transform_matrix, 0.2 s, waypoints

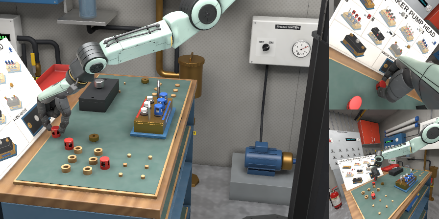R 818 114 47, 1 -1 -100, 89 -46 2, 9, tips 19 36 149, 21 77 150, 8 52 87, -13 49 77. Base. Camera 672 1443 720, -12 -90 -43, -99 13 1
matrix: 0.462 0.887 0.014 0.818 0.887 -0.462 -0.010 0.114 -0.003 0.017 -1.000 0.047; gripper: 0.009; thumb: 0.019 0.036 0.149; index: 0.021 0.077 0.150; middle: 0.008 0.052 0.087; ring: -0.013 0.049 0.077
base: 0.000 0.000 0.000

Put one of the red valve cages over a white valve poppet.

matrix: 0.498 0.867 0.014 0.805 0.867 -0.498 -0.010 0.110 -0.002 0.017 -1.000 0.065; gripper: 0.000; thumb: 0.020 0.046 0.146; index: 0.022 0.068 0.147; middle: 0.008 0.052 0.083; ring: -0.013 0.049 0.074
